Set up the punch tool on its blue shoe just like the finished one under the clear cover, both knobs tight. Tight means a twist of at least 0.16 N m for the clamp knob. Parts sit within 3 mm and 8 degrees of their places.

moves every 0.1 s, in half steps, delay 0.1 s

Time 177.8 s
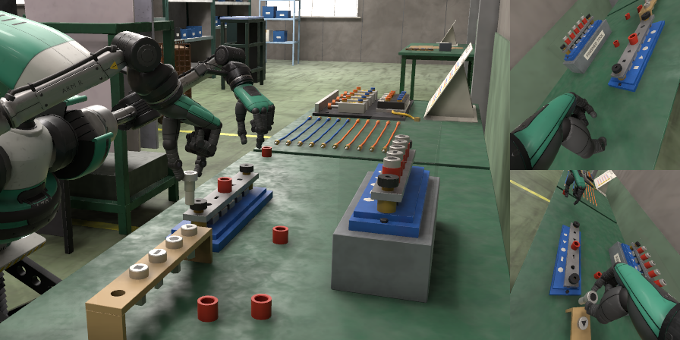C516 R475566493500600500571500570011t516528624i515564626m506545563r490542556l478541551e392551433 L500582615500600499436501577026t515481624i515425625m506457574r490460566l478461559e421571670

R525498604500490500500e554470548 L518510606503488500500
R526496606501490498500 L517508608500488500500
R528496604501492498500 L519508608500488500500
R526498600501492498500 L521508606500488500500
R523498595501492498500e546484560 L519508605501488498500
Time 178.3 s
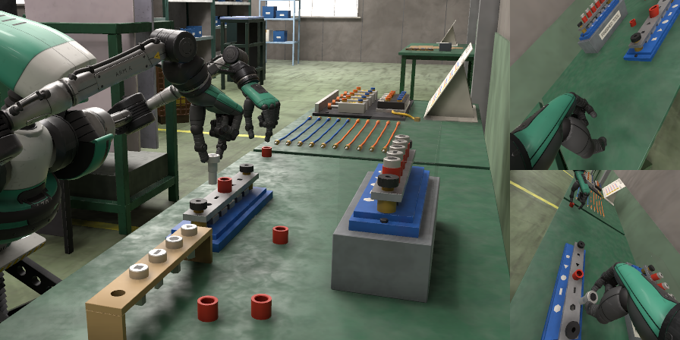C516 R482566522500600500565501576011t516528624i515564626m506545563r490542556l478541551e408544447 L505585644500600499428500569026t515481624i515425625m506457574r490460566l478461559e417575672

R518500578501492498500e536484554 L516508599503488500500
R514500558 L515508591503490500500
R507508532501498498500 L512510570501492498500
R503512513 L510512547501494498500
R500508500 L504516524
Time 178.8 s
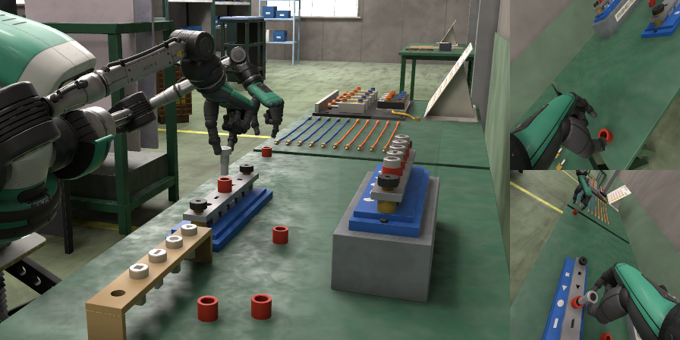C516 R486567538500600500561500579011t516528624i515564626m506545563r490542556l478541551e417542459 L509588668500600500421500562026t515481624i515425625m506457574r490460566l478461559e418574671

L502518507
L500512500
hold
hold
hold
hold
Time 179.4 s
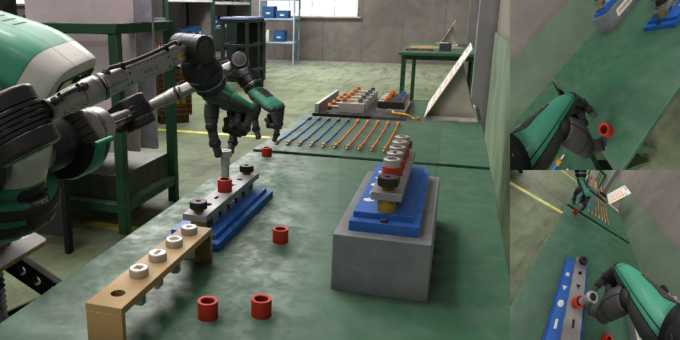C516 R486568538500600500562500579011t516528624i515564626m506545563r490542556l478541551e417543459 L509591670500600500421500561026t515481624i515425625m506457574r490460566l478461559e417575672

hold
R497498500
R497500500
R499502502
R499506502
R499508502
R498508499t500511497r500501499
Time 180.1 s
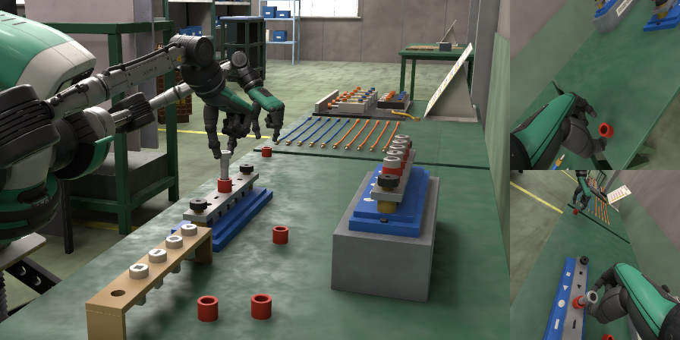C516 R486569538500600500561500579011t516528624i515564626m506545563r490542556l478541551e417543458 L509591670500600500421500561026t515481624i515425625m506457574r490460566l478461559e417575672

R498508499
R498508499
R500510500
R500510500
R500508500
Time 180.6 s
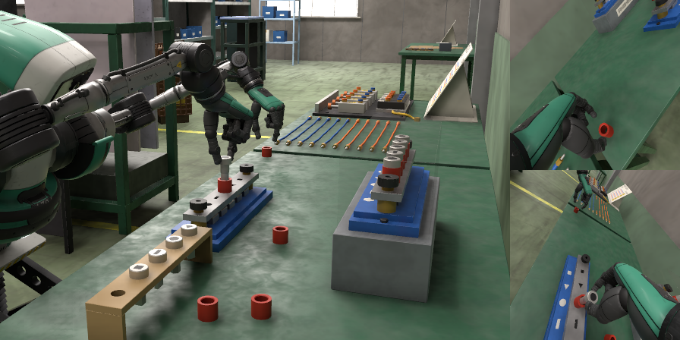C516 R486572538500600500562500579011t515528624i515564626m506545563r490543556l478541551e418544458 L509591670500600500421500561026t515481624i515425625m506457574r490460566l478461559e417575672

R499506502
R499508502
R500508500
R500506500
R498506499
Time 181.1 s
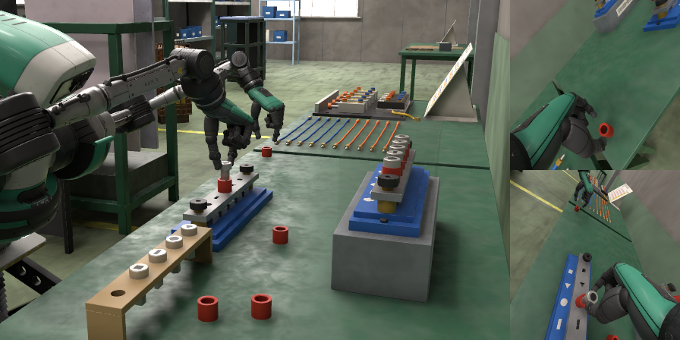C516 R486574538500600500562500579011t515528624i515564626m506545563r490543556l478541551e418545457 L509591670500600500421500561026t515481624i515425625m506457574r490460566l478461559e417575672

R498506499
R499504502
R499504502
hold
R498504499
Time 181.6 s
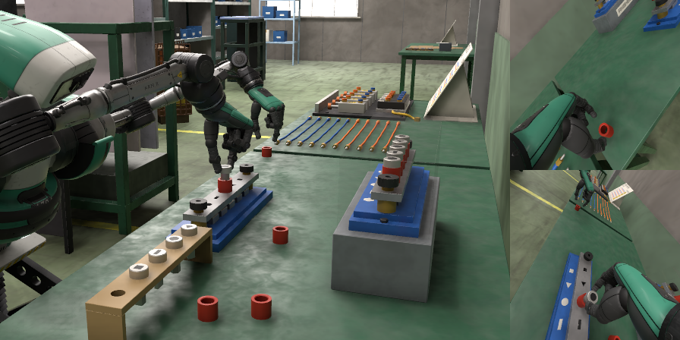C516 R486576538500600500561500579011t515528624i515564626m506545563r490543556l478541551e418546457 L509591670500600500421500561026t515481624i515425625m506457574r490460566l478461559e417575672

R498504499
R500506500
R500506500
R500508500
R498508499
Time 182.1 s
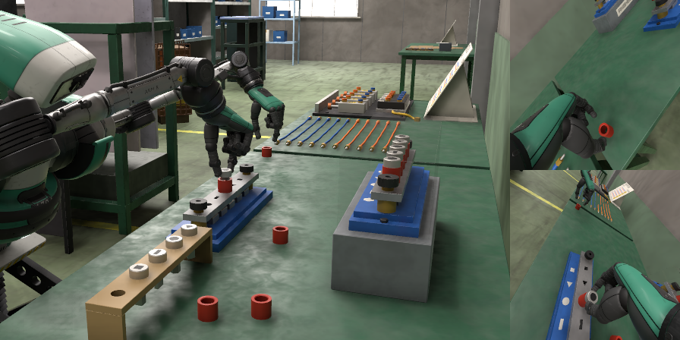C516 R486578538500600500562500579011t515528624i515564626m506545563r490543556l478541551e418547456 L509591670500600500421500561026t515481624i515425625m506457574r490460566l478461559e417575672

R498508499e499494502
R500506500
R499502502
hold
hold
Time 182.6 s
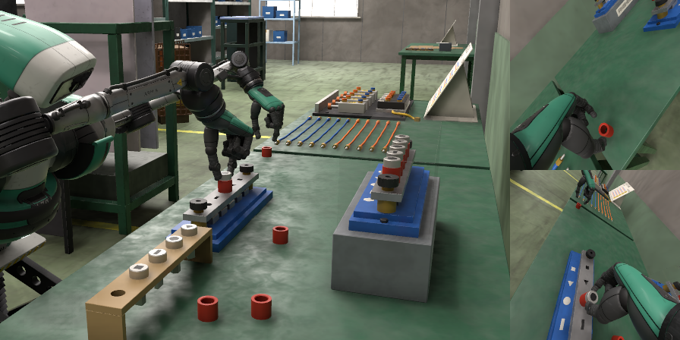C516 R486579538500600500562499579011t515528624i515564626m506545563r490543556l478541551e418546456 L509590670500600500421500561026t515481624i515425625m506457574r490460566l478461559e417575672

Rt500509498i501492498 L499516502t500498500i500502500
R500500500t500503499i500497499 L499530502t500497500i500503500
Rt500499500i500501500 L500534503499498502500t501491499i501508499m500500498r500500498l501500498
R500496500t500499500i500501500 L500528503t500496500i500503500m500500501r500500501l501500500
R500484500t500498500i500502500 L499520502t500496500i500507500m500500501r500500501
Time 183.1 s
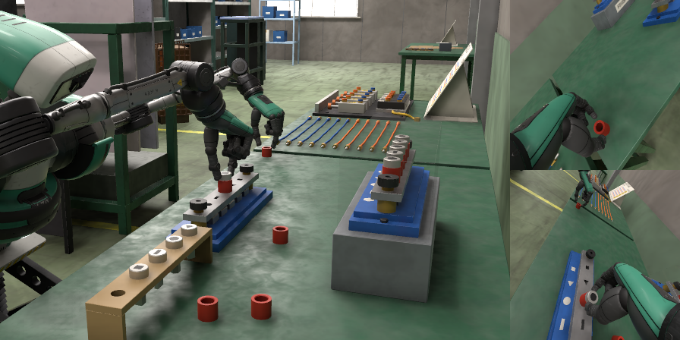C516 R486579538500600500562500579013t515527624i515565626m506545563r490543556l478541551e418546456 L509596670499600500421499561018t515476624i515430625m506457573r490460565l479461559e416576672

R498470496t500498500i500502500 L498512499i500502501l500500501
R494464482t500495500i500506500m500500502r500499501l500499501 Lt500497500i500503500
R491466461500504500500t500495500i500507500r500499502l501498503 Lt500497500i500504500
R482478431500508500500i500505500m500500506r500498506l500498505 Lt500497500
R476490407500510500500m500500506r500499504e451504443 L500496500t500499500i500501500
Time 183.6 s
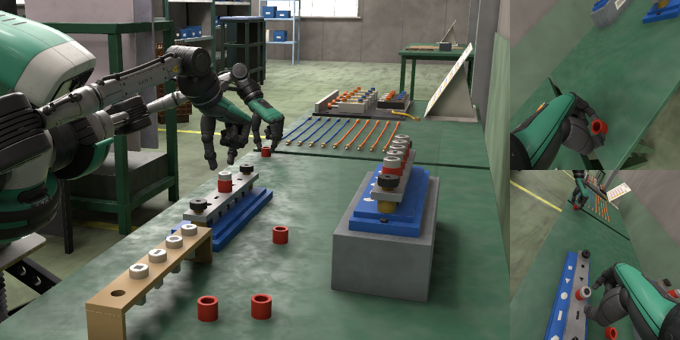C516 R485572532500600500563499578021t515522624i515572626m506545565r490542557l479540553e416545454 L509599670499600500421500561014t515473624i515433625m506457574r490460566l479461560e415577672

R474500394499510502500m500500506e442510438 L498488499t501493498i501507498m500500498r500500498l500500499
R474502394499510502500m500499505r500500502l501500502e441520440 L498478493t501486496i502513496m500500497r500500497l501500497
R474506394499510502500m500500502e441524446 L495474472t501484495i502516495m500500497
R474506394499510502500m500500502r500500502l501500502e439522451 L492476444t501485496m500500497r500500497l501499497
R474506394500510500500m500500502r500500502l500500502e438524456 L487476419t501485496i502516495m500500497r500500497l501500497
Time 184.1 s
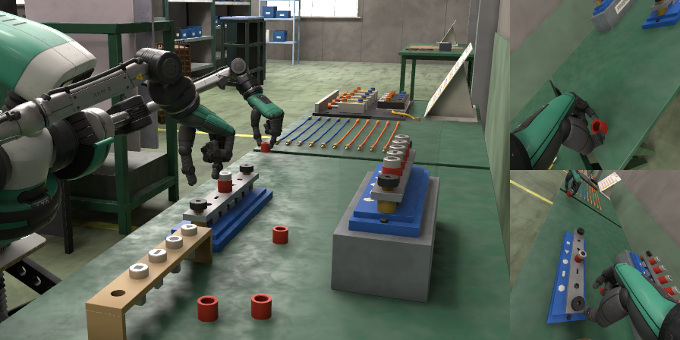C516 R478573504500600500570500571023t515521624i515573626m506544572r490541562l479539557e400549438 L509595666500600500421500561011t515472624i515434625m506457571r490460563l479461557e415576672

R474504394500510500500r500500502e440522463 L484474403m500500497
R474504394499510502500r500500502l500500502 L482474397m500500497r500500497l500500498
R472506396499510502500r500500502 L484478395
R475506396499510502500 L484478395t501484496m500500497r500499497l500500498
R475506396499510502500r500499501 L484476395
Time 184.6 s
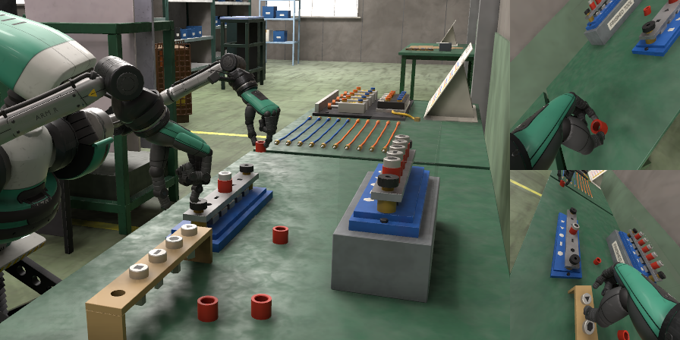C516 R471574476501600500577500564023t515521624i515573626m506544574r490541565l479539560e384556428 L505588639500600500421500561011t515472624i515435625m507456567r490460559l479461554e414576673

R474506394499512502500e452518486 L484474395m500500497r500499498l500499498
R474506394500512500500e452516489 L484474395
R476504401500510500500e462514492 L484476395
R478506411499508502500 L485476396m500499499r500499499l500499499
R482504431499506502500 L485474396e543466476
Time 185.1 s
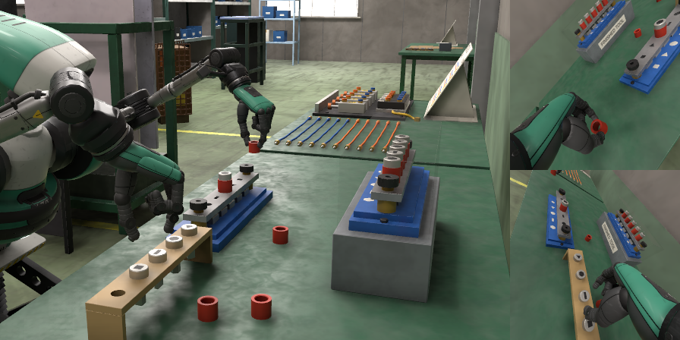C516 R464576448500600500583500556023t515521624i515573626m506544574r490540566l479539560e371562424 L501582611500600500421500561011t515472624i515435625m507456564r490459557l479460552e421572670

R487508450499506502500 L485476396e543462473
R492512472 L484476395500500500500m500499499r499498499l500499500e544456469
R498518490 L484478395
R501512498 L485478396
L485482396
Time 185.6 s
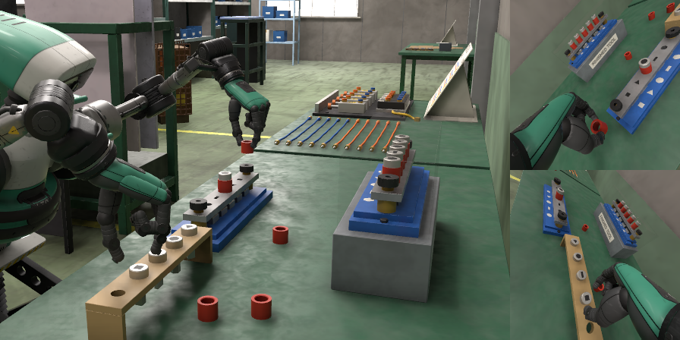C516 R462579439499600500585501553023t515521624i515573626m506544574r490540566l479539560e367564423 L497575582500600500421500561012t515472624i515435625m507455563r490457556l478458551e433562663

L484492401e543460452
L486506410e537466453
L489524436e524482468
L492538462499500502500
L497536485
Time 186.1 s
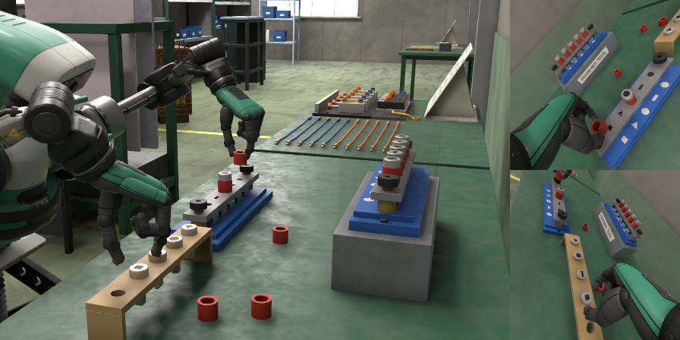C516 R462580438499600500585501553023t515521624i515573626m506544574r490540566l479539560e367565423 L494577560500600500421500561012t515472624i515435625m507455562r490457556l478458551e444553651

L500528497
L500514500
hold
hold
L499500502
R499502502i500498500
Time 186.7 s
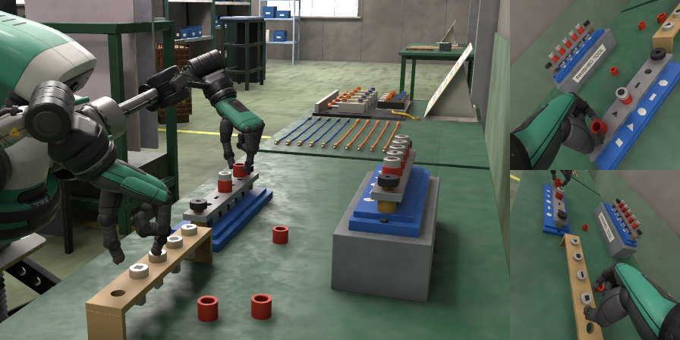C516 R462579439499600500585501553023t515521624i515573626m506544574r490540566l479539560e367564423 L494582558499600500421500561012t515472624i515435625m507455562r490457556l478458551e445554651

R499510502501500498500t500501500i500499500 L502504501
R499520502t500502500i500496500 L503506500
R499524502t500508500i500494500 L500508500
R499522502t500510500i500494500 L500508500t501488497i502512497
R499516502t500504500i500494500 L500506500t500496499i500504499
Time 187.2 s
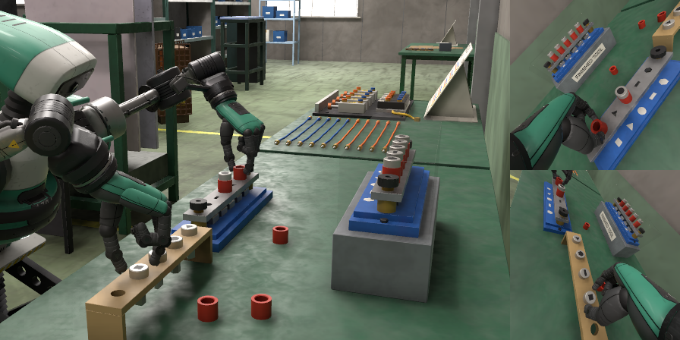C516 R462584439500600500585500553016t515525624i515568626m506544574r490540566l479539560e366566423 L494584558499600500421500561012t515472624i515435625m507455562r490457556l478458551e445555651

R499508502t500504500i500495500 L500504500t500501500i500499500
R500504500t501504499i501493498m500500499r500500499l500500499 Lt500501500i500499500
Rt501511497i502488496m500500497r500500497l501500497 Lt500502500i500498500
Rt501515496i502485495 L500498500t500502500i500498500
R498500499m500500497r500500497 L500492500t500506500i500495500m500501502r500501501l500501501
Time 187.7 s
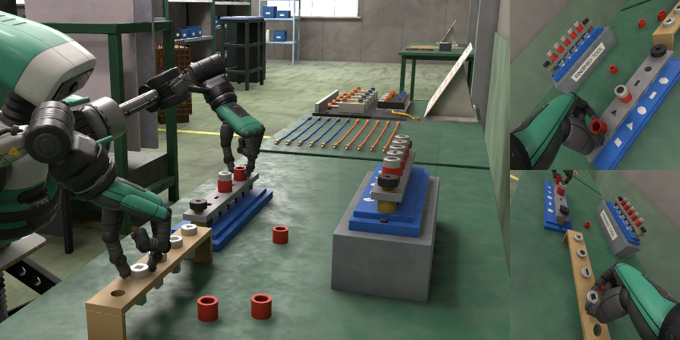C516 R462585439500600500585500553010t515528624i515564625m507544572r490540564l479539558e365567423 L494584558499600500421500561016t515474624i515432625m507455562r490457556l478458551e445555651

R498486499t501516495i502485495m500500497r500500497l501500497 L500480500t500505500m500501505r500501502l500500503
R498466499m500500497r500500497 L500472503m500501506r500502506l500501504
R500442500m500500497r500500497 L507470514m500500506r500501504l501502506
R502428504t501515495m500500497r500500497l500500498 L518472528m500500506r501503504
R504434517 L536474551m500501505r500502503l501500502
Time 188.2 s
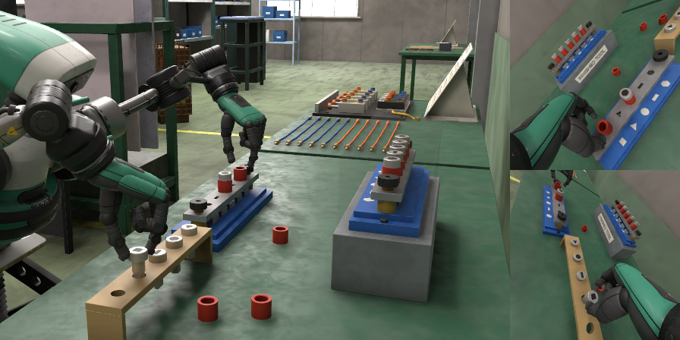C516 R462577439500600500585500553010t515529624i515564625m507544568r491540560l480539555e367565423 L495579560499600500421500561022t515479624i515428625m507456569r490459561l478460556e444554651

R509448536m500500497r500501498l500501498e520472507 L549476569501502498500r500501503l500500502e482510521
R517464564e522472508 L554478579r500500502e480506520
R522474589m500500497r499501499 L554478579m500500501r500500502
R526486600m500501498r499501499l500501499 L547482568r500499502
R526492603 L539484556l501501501
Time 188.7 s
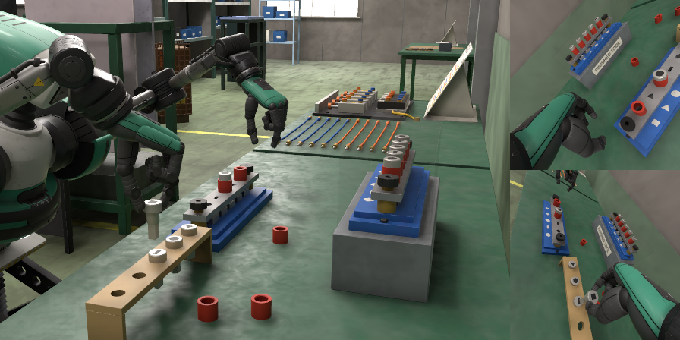C516 R466566455500600500585500553010t515529624i515564625m507544564r490540558l479540552e374558425 L508573579500600500421500561022t515479624i515427625m507457574r490461565l478460559e441556655

R526494603e538472516 L528490539
R525492604r500501499l500501499 L515494523
R525492604 L505496509
R526494603 L502498504498500499500
R527492601r500502499e550466534
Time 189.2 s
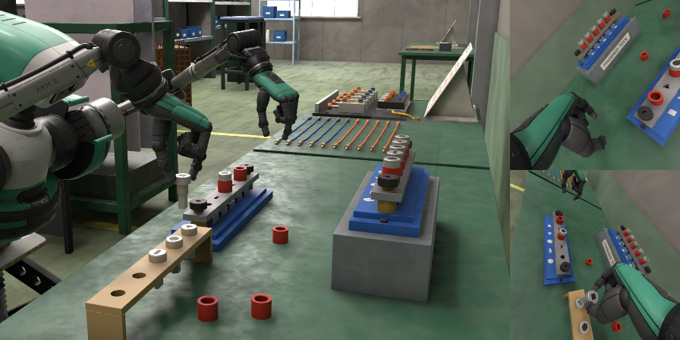C516 R473564483500600500585500553010t515529624i515564625m507545563r490542556l478542551e386551430 L513571587500600500421500561022t515479624i515427625m507457574r490460566l479461560e440557656

R526492603
R525492604
R526494603
R526494603e553470555
R526492603e548466561
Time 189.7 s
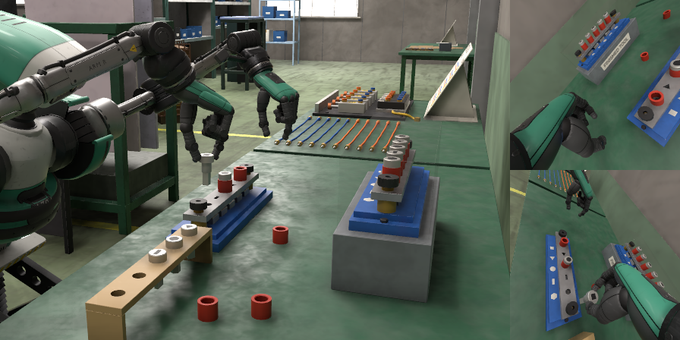C516 R480563510499600500585500553010t515529624i515564625m507545563r490543556l478542551e401543441 L514571587500600500421500562022t515479624i515427625m507457574r490460566l479461560e440557656

R526490603500502497500
R526492603
R526492603
R526494603e541480582
R526498600e536482585
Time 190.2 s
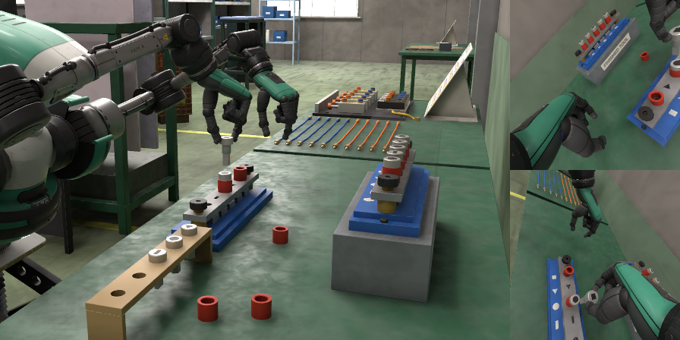C516 R488561538500600500585500553010t515529624i515564625m507545563r490543556l478542551e414536460 L514571587500600500421500562022t515479624i515427625m507457574r490460566l479461560e440557656

R523502595e531490581
R518514575e525500563
R514524551 L498498499
R508528525
R502522507
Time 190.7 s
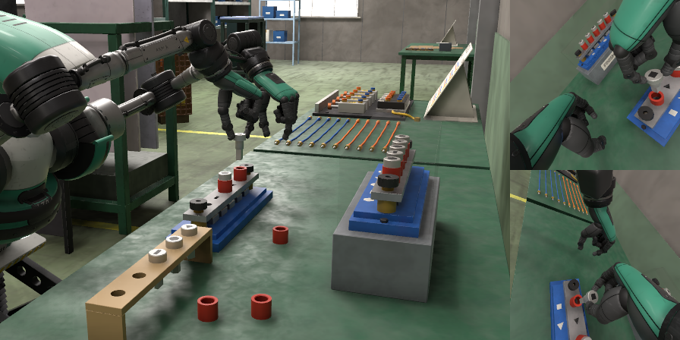C516 R493565559500600500585500553010t515529624i515564625m507545563r490543556l478542551e422535479 L514571587500600500421500562022t515479624i515427625m507457574r490460566l479461560e440558656

R497512500
hold
hold
hold
R500500500
R500502500
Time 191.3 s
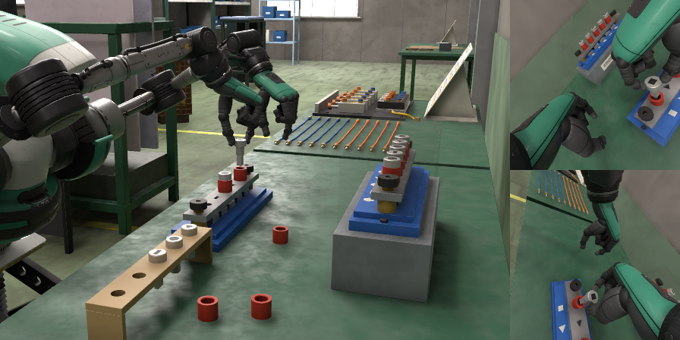C516 R493567559500600500585499553010t515529624i515564625m507545563r490543556l478542551e423536479 L513571587500600500421500562022t515479624i515427625m507457574r490460566l479461560e440557656

R500504500
R498506499
R498508499
R500508500
R500508500
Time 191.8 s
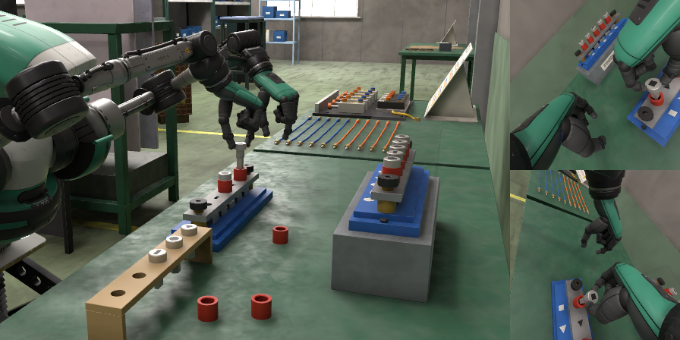C516 R493569559500600500585499553010t515529624i515564625m507545563r490543556l478542551e423536478 L513571587500600500421500562022t515479624i515427625m507457574r490460566l479461560e440558656

R497508500
R497508500
R500508500
R500508500
R499508502
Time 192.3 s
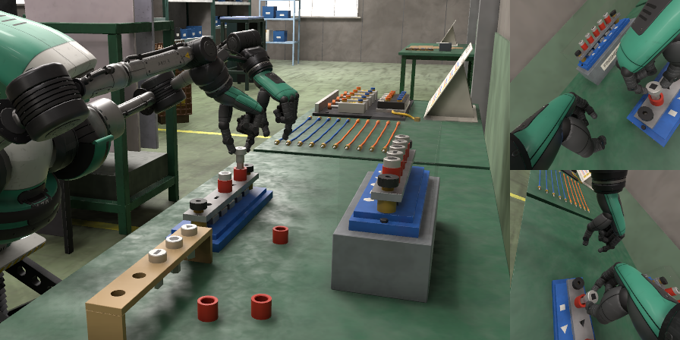C516 R493572559500600500585499553010t515529624i515564625m507545563r490543556l478542551e423537478 L513571587500600500421500562022t515479624i515427625m507457574r490460566l479461560e440558656

R497508500
R498508499
R500508500
R499506502
R497506500
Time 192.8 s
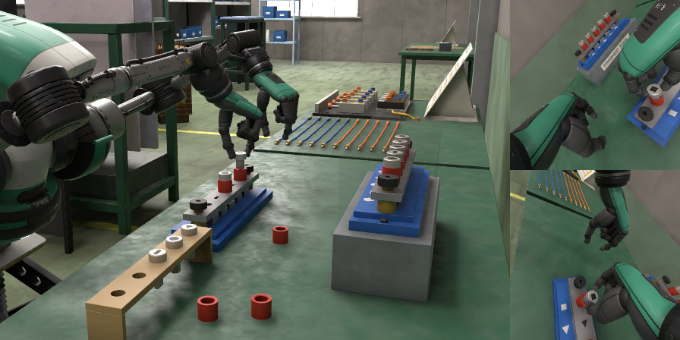C516 R493574559500600501585499553010t515529624i515564625m507545563r490543556l478542551e424538477 L513571587500600500421500562022t515479624i515427625m507457574r490460566l479461560e440558656

R498504499
R500504500
R500504500
R500504500
R500504500e496492502
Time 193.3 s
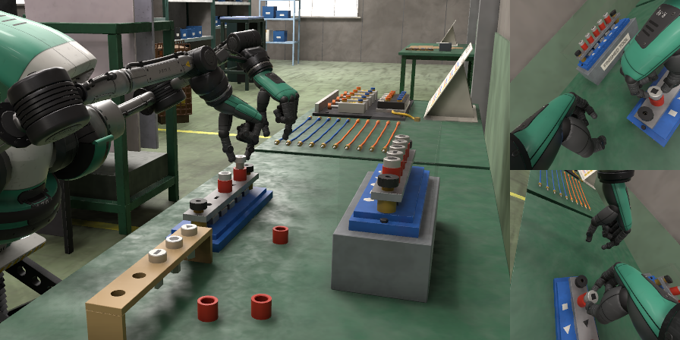C516 R493576559500600500585499553010t515529624i515564625m507545563r490543556l478542551e424539477 L513571587500600500421500562022t515479624i515427625m507457574r490460566l479461560e440558656

R497504500e497494500
R497504500
R498508499
R500510500
R500508500
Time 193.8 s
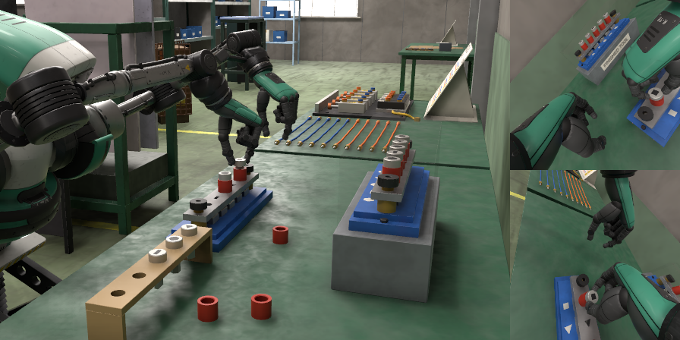C516 R493578559500600500585499553010t515529624i515564625m507545563r490543556l478542551e424538476 L513571587500600500421500562022t515479624i515427625m507457574r490460566l479461560e440557656

R500508500
hold
R498502499
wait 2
R500500500t501512497i502488497
Rt500504499i500496499
Rt500499500i500501500
R500496500t500499500i500501500
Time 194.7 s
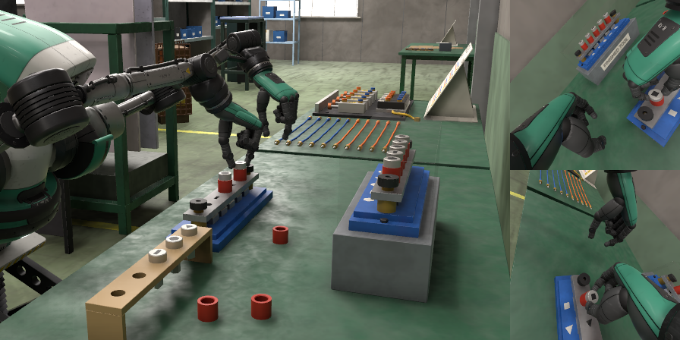C516 R493579559500600500585499553011t515528624i515565625m507545563r490543556l478542551e424539476 L513571587500600500421500562022t515479624i515427625m507457574r490460566l479461560e440557656

R500484500t500498500i500502500
R498472499t500501500i500499500
R497466485t500497500i500503500
R495466465t500492500i500508500m500499505r500498504l500498504
R496478434500502500500m500498507l500499503e476492454
